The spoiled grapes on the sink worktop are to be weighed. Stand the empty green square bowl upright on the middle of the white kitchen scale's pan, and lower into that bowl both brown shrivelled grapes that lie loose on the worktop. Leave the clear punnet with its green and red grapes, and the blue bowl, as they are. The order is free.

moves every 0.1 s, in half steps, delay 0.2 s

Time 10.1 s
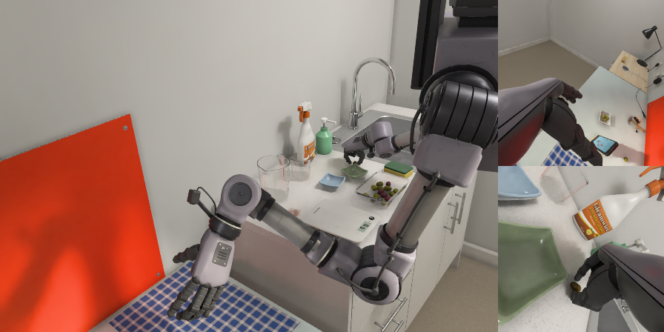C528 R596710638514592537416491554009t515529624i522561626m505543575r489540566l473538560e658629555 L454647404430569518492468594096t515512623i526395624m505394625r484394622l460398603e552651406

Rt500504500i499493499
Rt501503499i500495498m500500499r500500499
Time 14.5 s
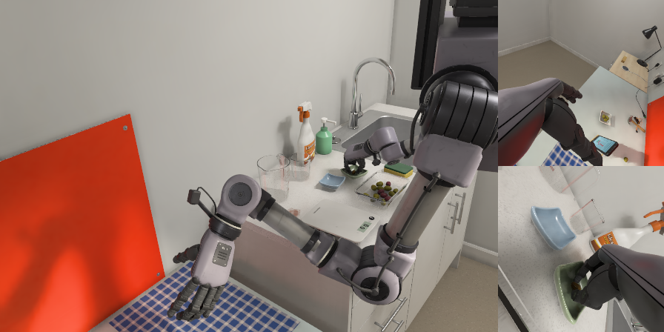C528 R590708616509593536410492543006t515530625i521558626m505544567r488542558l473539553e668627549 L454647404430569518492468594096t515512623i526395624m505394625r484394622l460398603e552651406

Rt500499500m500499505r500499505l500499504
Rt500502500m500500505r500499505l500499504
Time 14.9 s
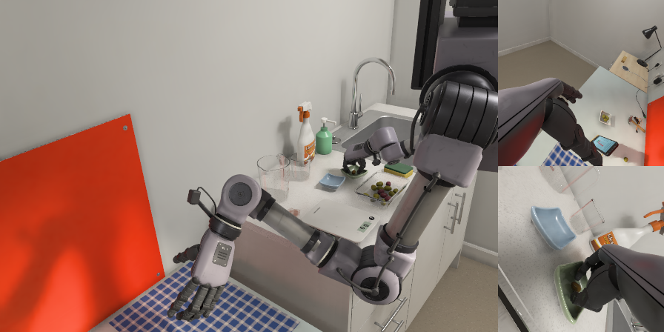C528 R590708616509593536410492543012t515527625i522563626m505543571r489541563l473538557e668627549 L454647404430569518492468594096t515512623i526395624m505394625r484394622l460398603e552651406

R501442523502502499500i500501500l500500501
R501436550502504499500
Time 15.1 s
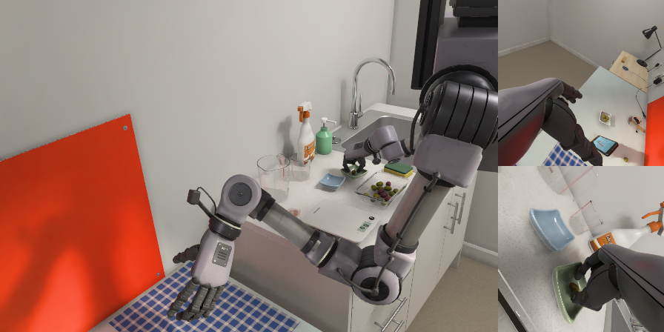C528 R590707616508593535410492543011t515528625i522564626m505544573r489540565l473538558e668626550 L454647404430569518492468594096t515512623i526395624m505394625r484394622l460398603e552651406

R500452577502504499500i500499500
R502482594
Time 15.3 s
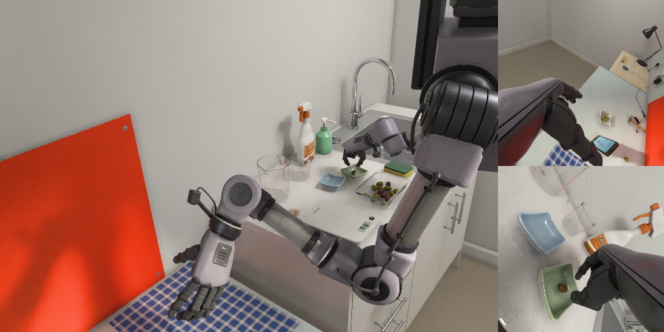C528 R591699619509593536410492544011t515528625i522565626m505543574r489540566l473538559e671620555 L454647404430569518492468594096t515512623i526395624m505394625r484394622l460398603e552651406

R501498599503502500500
R501500605504504499500
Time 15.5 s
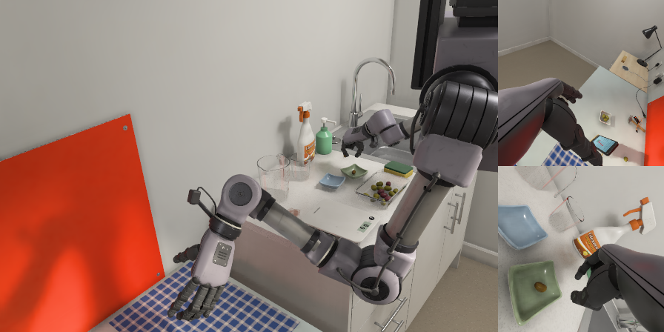C528 R591695629510593536411492545011t515529625i522564626m505543574r489540566l473538559e669613562 L454647404430569518492468594096t515512623i526395624m505394625r484394622l460398603e552651406

R500506603
R498512592503504500500
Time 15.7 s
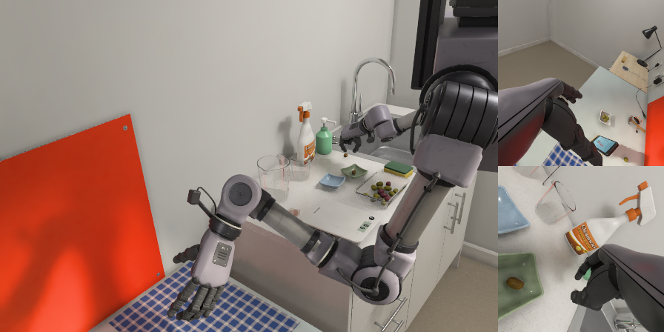C528 R591695640510592537411492546010t515529625i522564626m505543574r489540566l473538559e665615564 L454647404430569518492468594096t515512623i526395624m505394625r484394622l460398603e552651406

R500518564
R499522533503502497500
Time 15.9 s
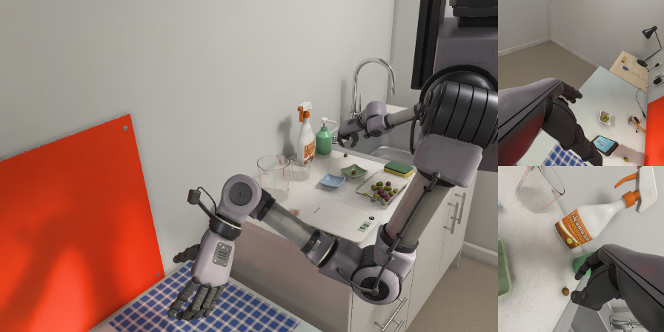C528 R591695651511592537412492547010t515529625i522564626m505543574r489540566l473538559e658619566 L454647404430569518492468594096t515512623i526395624m505394625r484394622l460398603e552651406

R500520513
R498510504
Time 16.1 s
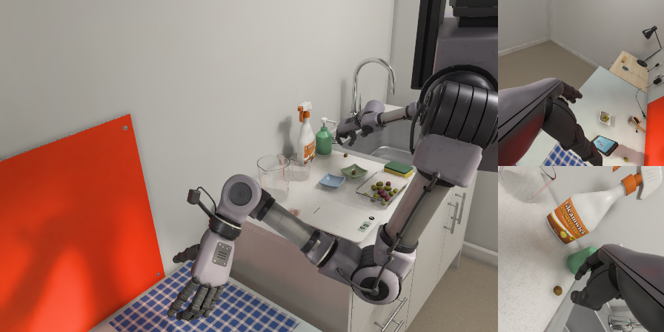C528 R591697657511592538412491547010t515529625i522564626m505543574r489540566l473538559e651622567 L454647404430569518492468594096t515512623i526395624m505394625r484394622l460398603e552651406

hold
hold
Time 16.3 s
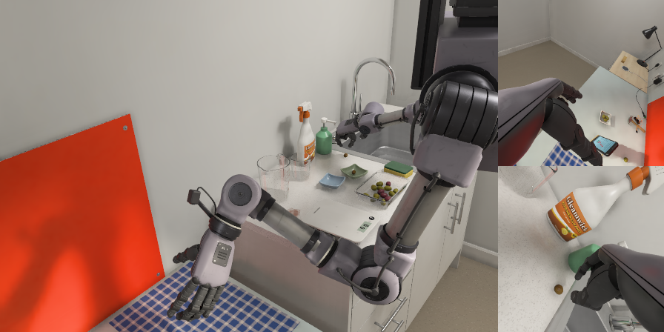C528 R591699658512592538413492548010t515529625i522564626m505543574r489540566l473538559e648624567 L454647404430569518492468594096t515512623i526395624m505394625r484394622l460398603e552651406

R500502500
hold
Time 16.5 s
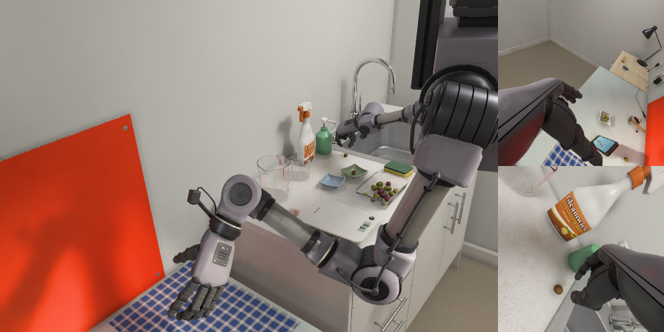C528 R591699658512592538412492548010t515529625i522564626m505543574r489540566l473538559e647625567 L454647404430569518492468594096t515512623i526395624m505394625r484394622l460398603e552651406

hold
R500512497t500497500i500504500
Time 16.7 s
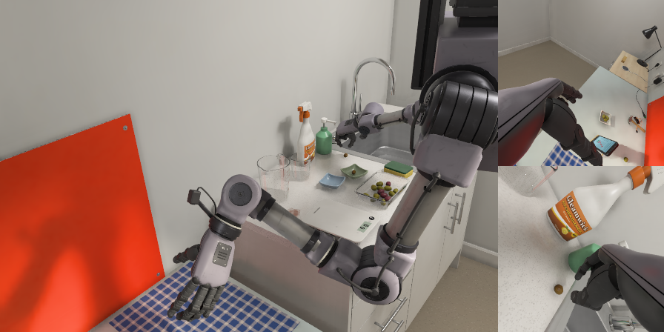C528 R591699658512592538412492548010t515529625i522564626m505543574r489540566l473538559e647625566 L454647404430569518492468594096t515512623i526395624m505394625r484394622l460398603e552651406

R500530494t500494500i500507500
R502540493
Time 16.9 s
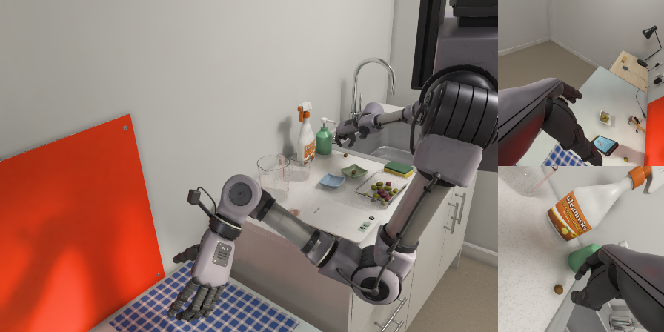C528 R591699658512591538412492548010t515528625i522564626m505543574r489540566l473538559e647625566 L454647404430569518492468594096t515512623i526395624m505394625r484394622l460398603e552651406

R502538496
R502532499
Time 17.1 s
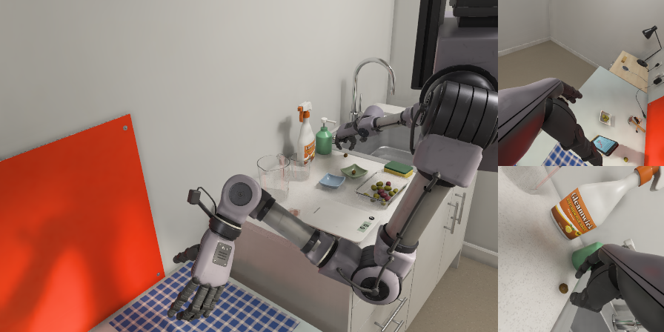C528 R591703658512592538413492548017t515525625i522569626m505543574r489540566l473538559e645627565 L454647404430569518492468594096t515512623i526395624m505394625r484394622l460398603e552651406

R500524500
R500516500
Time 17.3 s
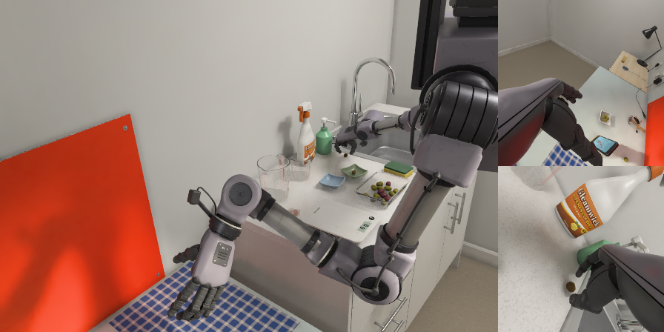C528 R591707657512592538412492548019t515523625i523571626m505543574r489540566l473538559e643629564 L454647404430569518492468594096t515512623i526395624m505394625r484394622l460398603e552651406

R502510499
hold
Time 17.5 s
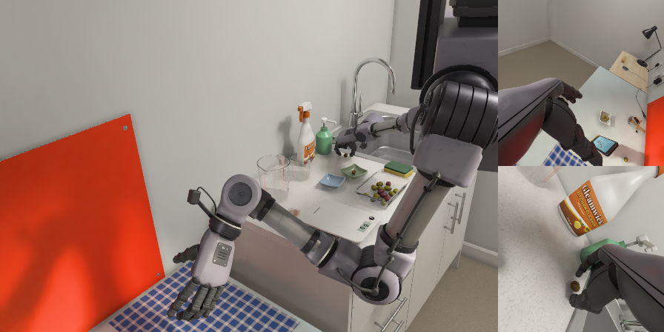C528 R591710657512592538412492548019t515523625i523571626m505543574r489540566l473538559e640630564 L454647404430569518492468594096t515512623i526395624m505394625r484394622l460398603e552651406

hold
Rt501503500i500497500
Rt501506500i499495500
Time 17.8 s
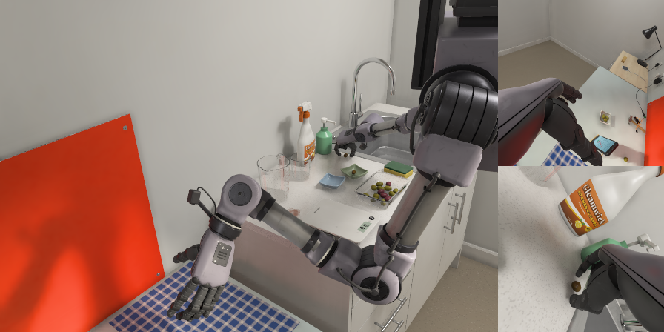C528 R591710657512592538412492548020t514523624i523571626m505543574r489540566l473538559e639631564 L454647404430569518492468594096t515512623i526395624m505394625r484394622l460398603e552651406

Ri499494500
Rt501506500i499494500
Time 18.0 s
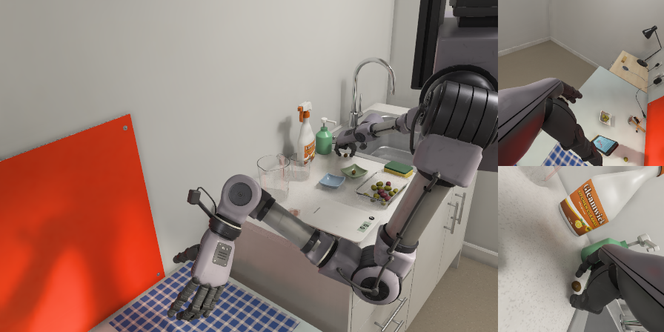C528 R591710657513592538412492548018t514523624i522569626m505543574r489540566l473538559e639631564 L454647404430569518492468594096t515512623i526395624m505394625r484394622l460398603e552651406

Rt501505500i499494500
Rt501504500i500493499
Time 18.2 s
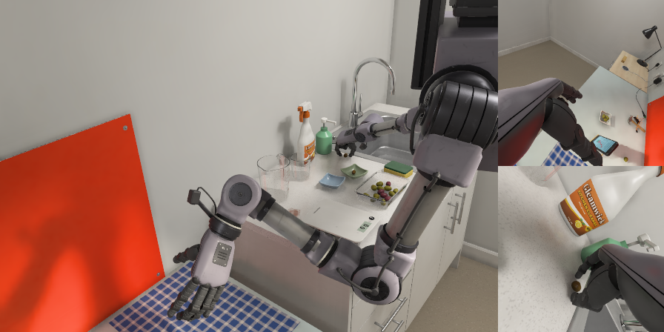C528 R591710657512591538412492548013t514527624i522567626m505543574r489540566l473538559e639631564 L454647404430569518492468594096t515512623i526395624m505394625r484394622l460398603e552651406

R504506499t500504500i499492499
Rt500504500i499492499
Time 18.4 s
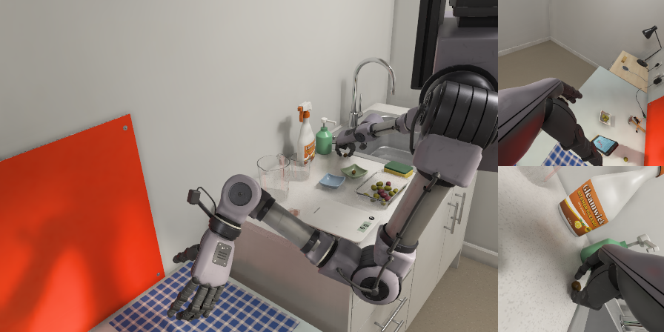C528 R591710657512591539412491548009t515530624i522565626m505543574r489540566l473538559e639631564 L454647404430569518492468594096t515512623i526395624m505394625r484394622l460398603e552651406

Rt500505500
Rt501503499i500496498
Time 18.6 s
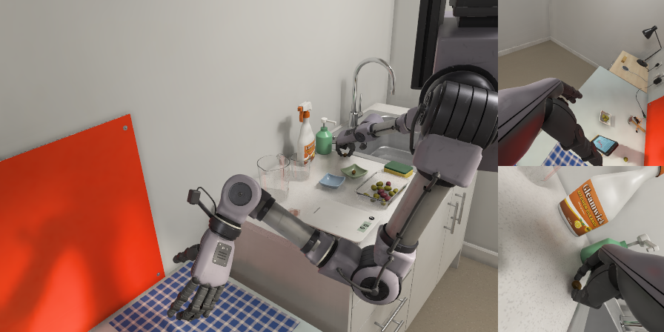C528 R591710658512591539412491547005t515532625i522561626m505543574r489540566l473538559e639631564 L454647404430569518492468594096t515512623i526395624m505394625r484394622l460398603e552651406

Rt501507497i499492496m500500498r500500498l500500499
Rt502511496i499487495m500500497r500500497l500500497
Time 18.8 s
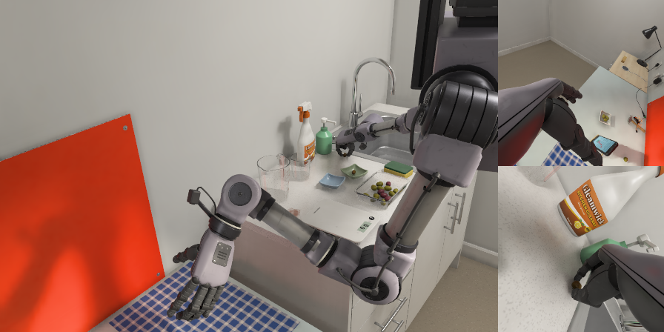C528 R591710658512591539412491547004t514533625i522560626m505543574r489540566l473538559e639631564 L454647404430569518492468594096t515512623i526395624m505394625r484394622l460398603e552651406

Ri499488496m500500497r500500497
Rm500500497r500500497l500500498
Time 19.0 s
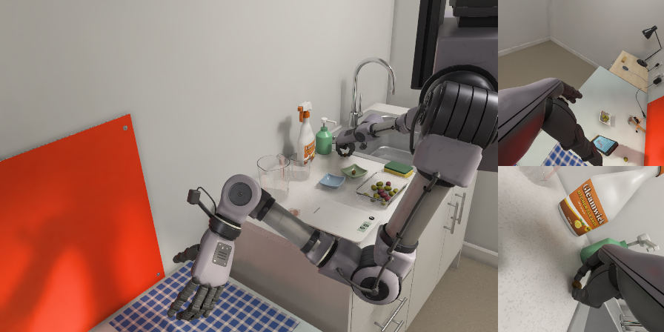C528 R591710658512591539412491548003t514534624i522560625m505543573r489540565l473538559e639631564 L454647404430569518492468594096t515512623i526395624m505394625r484394622l460398603e552651406

Rm500500497r500500497l500500498
R503498497m500500497r500500497l500500498
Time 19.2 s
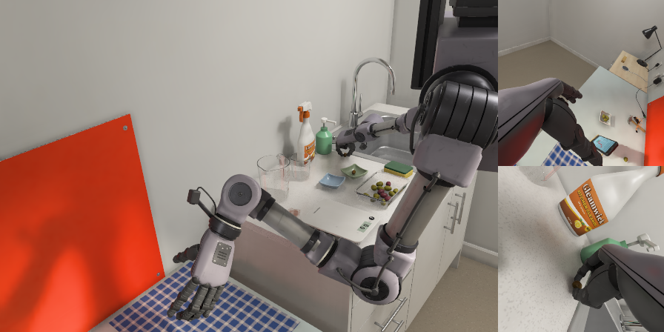C528 R591710658512591539412491548002t514534624i522559625m505543571r489540563l473538556e639631564 L454647404430569518492468594096t515512623i526395624m505394625r484394622l460398603e552651406

R503480497
R502454496500502500500t502509498i499490497m500500497r500501497l500501498
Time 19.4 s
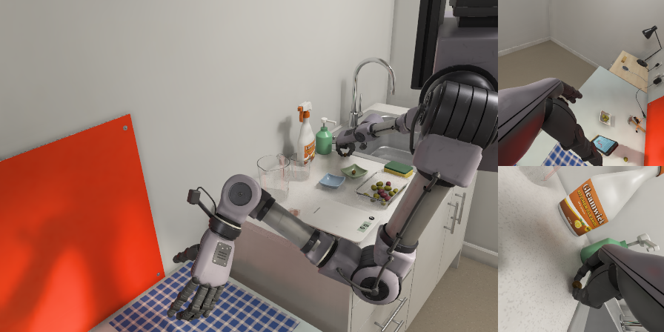C528 R591710658512591539412491548002t514534624i521559625m505543569r489540561l473538555e639631564 L454647404430569518492468594096t515512623i526395624m505394625r484394622l460398603e552651406

R500428487498506501500t502505499i499494498m500500497l500501498
R497426469497510503500
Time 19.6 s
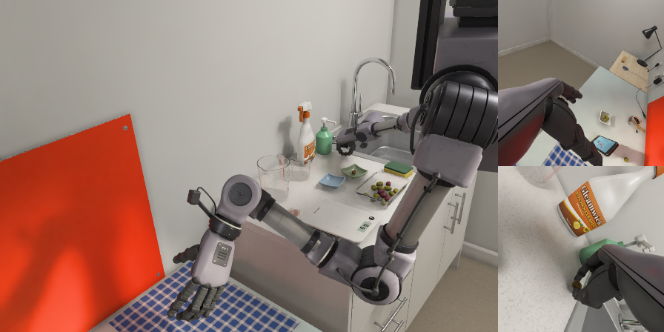C528 R591707657512592538413492548002t514534624i521559625m505543567r489540559l473538554e641630564 L454647404430569518492468594096t515512623i526395624m505394625r484394622l460398603e552651406

R493444440498510501500t502508498i499493498m500501498r500501499l500501499
R492472414498510501500t502509497i499492497l500501499
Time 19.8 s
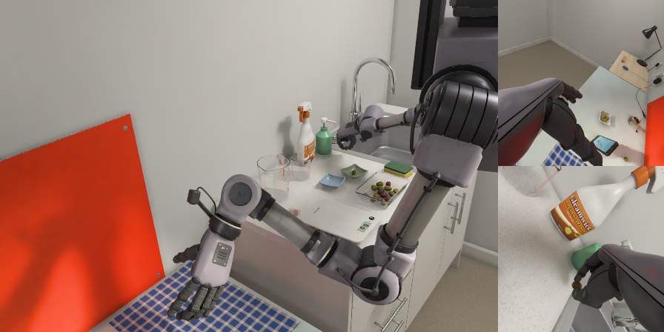C528 R592701656513592538414492550003t514533624i521558625m505543566r488541558l473539553e648626565 L454647404430569518492468594096t515512623i526395624m505394625r484394622l460398603e552651406

R492490402497510503500t502510497i499490497r500501499l500501499
R492500402497510503500t502510497i499489496m500501499r500501499l500501499
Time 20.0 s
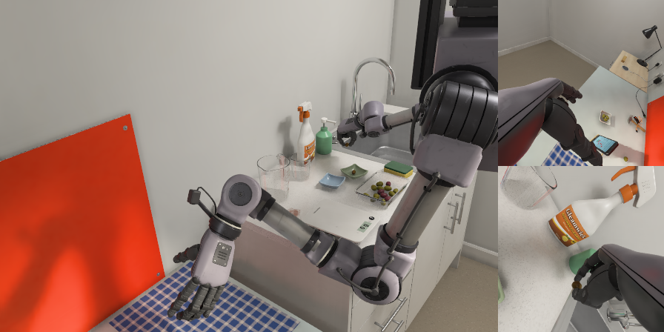C528 R591694648514592537416491554003t514534624i521559626m505544564r488542557l472539552e657621566 L454647404430569518492468594096t515512623i526395624m505394625r484394622l460398603e552651406

R492502402496508501500
R493504403497508500500t503510497
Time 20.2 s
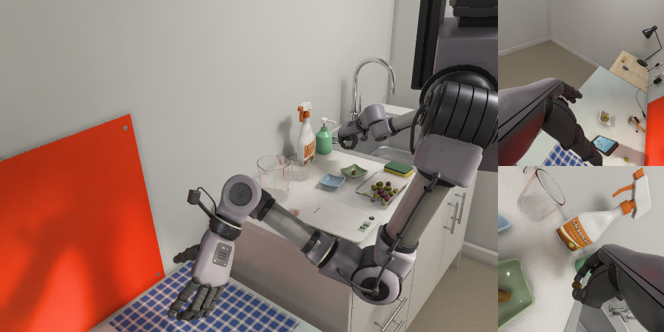C528 R590693637515592536418491557003t514534624i521559626m505544564r488542556l472540552e663618564 L454647404430569518492468594096t515512623i526395624m505394625r484394622l460398603e552651406

R496510416497508500500i499490496
R495516433497508500500
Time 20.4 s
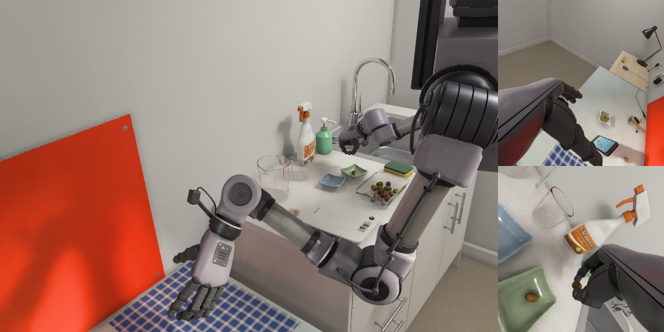C528 R589693628515593534420491559003t514534624i521558625m505545563r488543556l472540551e667618561 L454647404430569518492468594096t515512623i526395624m505394625r484394622l460398603e552651406

R497518460498506501500
R497518481498504501500i499491497
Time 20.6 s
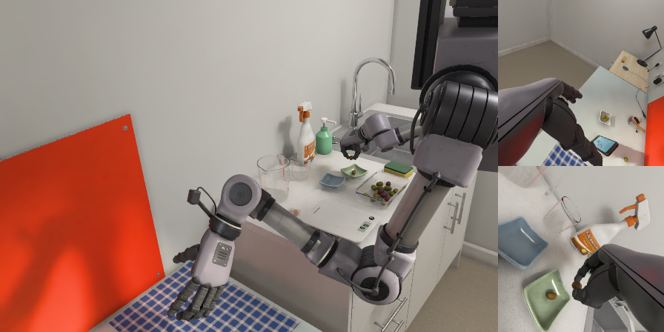C528 R588694617517593533422492562003t514534624i521558625m505545563r488543556l472540551e669620556 L454647404430569518492468594096t515512623i526395624m505394625r484394622l460398603e552651406

R500512494t502506498i499494498
R500506497t502504499i499496499m500499501r500500501l500499501
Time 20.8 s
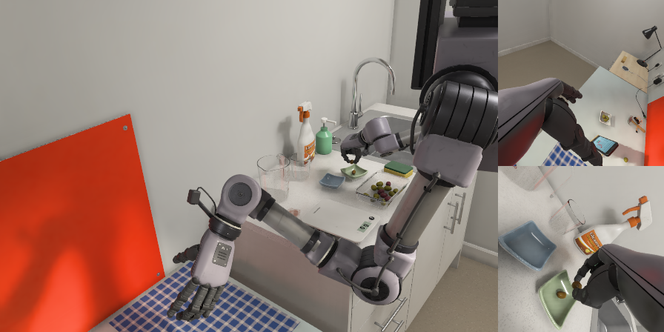C528 R588696614517593533424491564003t514534624i521558625m505545563r488543556l472540551e669624552 L454647404430569518492468594096t515512623i526395624m505394625r484394622l460398603e552651406

Rm500499502r500499502
Rm500499503l500499502
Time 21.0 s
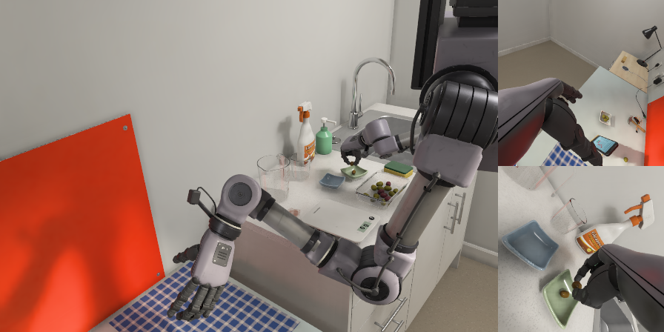C528 R588697613517593532424492565003t514534624i521558625m505545563r488543556l472540551e668626550 L454647404430569518492468594096t515512623i526395624m505394625r484394622l460398603e552651406

Rr500499502
hold
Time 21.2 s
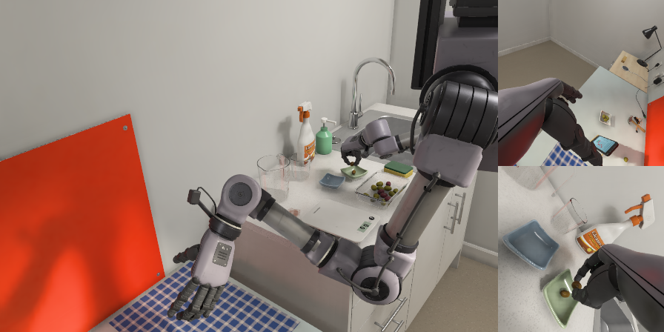C528 R588697613517593532424492564004t515533624i521559626m505544564r488542557l472540552e668626550 L454647404430569518492468594096t515512623i526395624m505394625r484394622l460398603e552651406

R498504501
R498518504
